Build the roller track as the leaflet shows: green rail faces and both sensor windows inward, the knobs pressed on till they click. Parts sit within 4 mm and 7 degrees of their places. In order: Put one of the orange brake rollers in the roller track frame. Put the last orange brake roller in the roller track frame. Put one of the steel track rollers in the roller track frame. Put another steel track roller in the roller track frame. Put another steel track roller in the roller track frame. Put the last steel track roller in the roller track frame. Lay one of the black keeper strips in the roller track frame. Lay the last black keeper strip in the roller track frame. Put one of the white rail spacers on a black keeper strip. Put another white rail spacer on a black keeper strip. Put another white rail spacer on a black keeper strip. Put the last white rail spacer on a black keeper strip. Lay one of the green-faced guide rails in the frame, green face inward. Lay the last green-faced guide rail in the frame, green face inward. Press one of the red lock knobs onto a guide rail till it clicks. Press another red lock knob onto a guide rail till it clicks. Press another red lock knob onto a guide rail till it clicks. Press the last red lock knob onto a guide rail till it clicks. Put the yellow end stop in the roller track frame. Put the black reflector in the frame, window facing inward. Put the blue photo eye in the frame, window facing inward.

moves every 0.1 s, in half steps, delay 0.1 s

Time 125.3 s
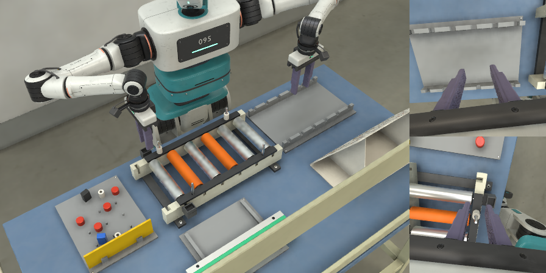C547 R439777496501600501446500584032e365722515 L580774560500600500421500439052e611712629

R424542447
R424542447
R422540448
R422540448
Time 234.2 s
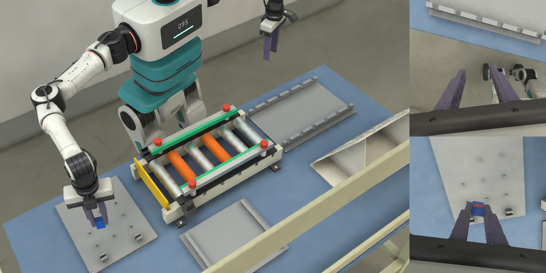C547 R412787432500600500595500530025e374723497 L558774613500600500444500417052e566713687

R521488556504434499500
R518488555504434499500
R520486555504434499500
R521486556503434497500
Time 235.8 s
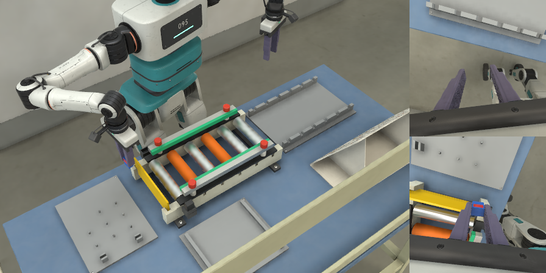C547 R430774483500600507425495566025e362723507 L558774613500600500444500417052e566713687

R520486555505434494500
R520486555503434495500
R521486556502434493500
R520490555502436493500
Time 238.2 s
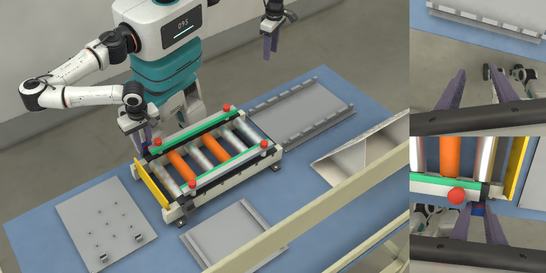C547 R439790507500600504416502446025e364723505 L558774613500600500444500417052e566713687

R501512504492500500500
R501512502
hold
hold
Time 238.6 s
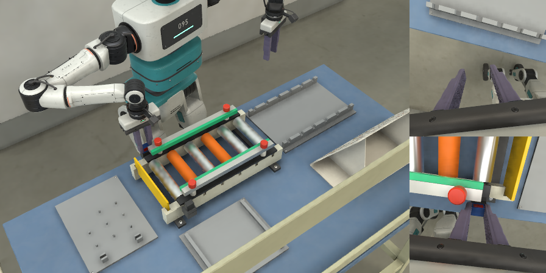C547 R439792507500600500416500446025e364723505 L558774613500600500444500417052e566713687

hold
R500502500500500500514
R500502500500500500512
hold
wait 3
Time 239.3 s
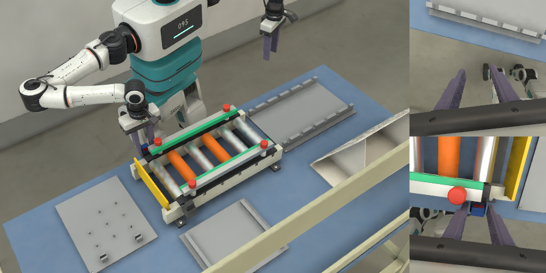C547 R439792507500600500416500446037e364723505 L558774613500600500444500417052e566713687

R500484500
R500454500
R501426496
R504408491
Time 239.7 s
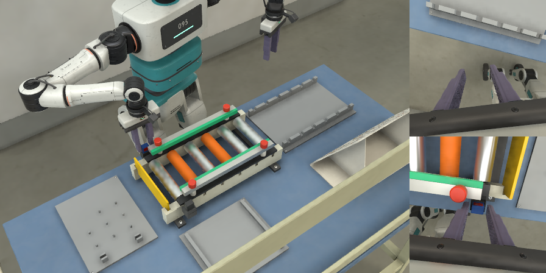C547 R439785507500600500416500446037e364723505 L558774613500600500444500417052e566713687

R509402481500500500500
R516402468
R524412453
R530428439
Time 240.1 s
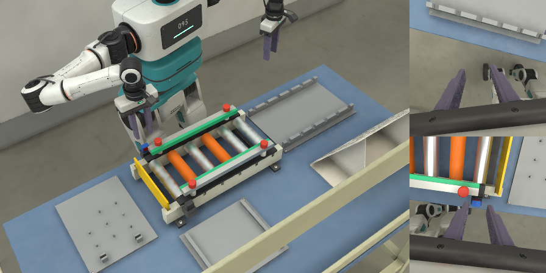C547 R442764502501600500416500446037e372721499 L558774613500600500444500417052e566713687

R531448437
R529470443e541490477
R520486461e524488489
Re509496495
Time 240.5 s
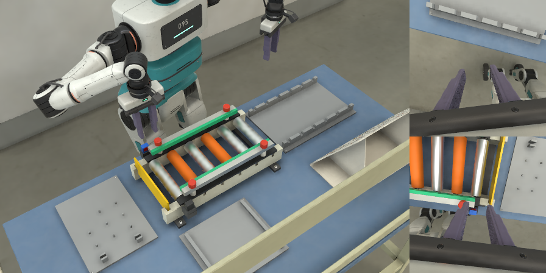C547 R448754489500600501416501446037e381719494 L558774613500600500444500417052e566712687

hold
hold
hold
hold
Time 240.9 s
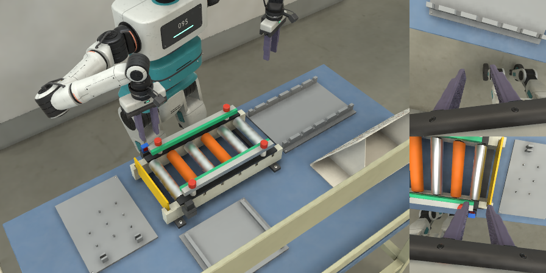C547 R448754488500600500416500446037e381719494 L558774613500600500444500417052e566712687

hold
hold
hold
hold
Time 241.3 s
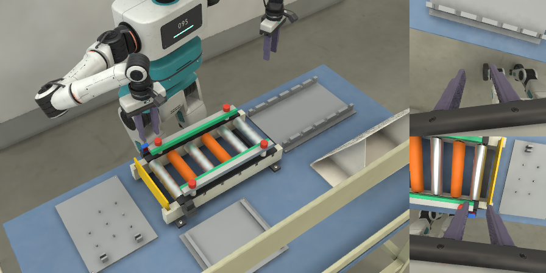C547 R448754488500600500416500446037e381719494 L558774613500600500444500417052e566712687

hold
hold
hold
hold
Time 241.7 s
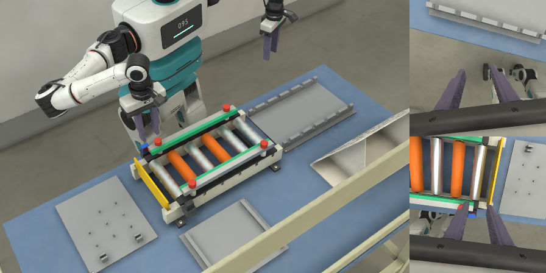C547 R448754488500600500416500446037e381719494 L558774613500600500444500417052e566712687

done
